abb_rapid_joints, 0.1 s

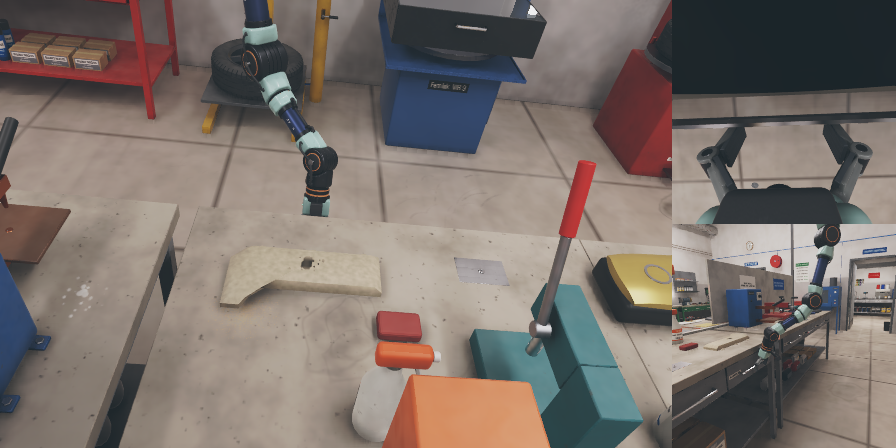R joints 20 8 53 -21 -47 55, 356 -192 38, 17 -33 -93, -89 -45 0, 94. Torso joints 447. Base. Camera 780 -1097 1001, -28 69 -66, 88 46 11
MoveAbsJ [20.0,8.3,53.4,-20.5,-47.3,55.1], vmax, fine, tool0;
g_MoveTo 94.3;
Set_torso [447.2];
Set_base [0.0,0.0,0.0];

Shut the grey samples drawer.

MoveAbsJ [17.9,5.4,58.2,-20.4,-49.7,56.6], vmax, fine, tool0;
g_MoveTo 94.1;
Set_base [-0.1,0.1,0.0];
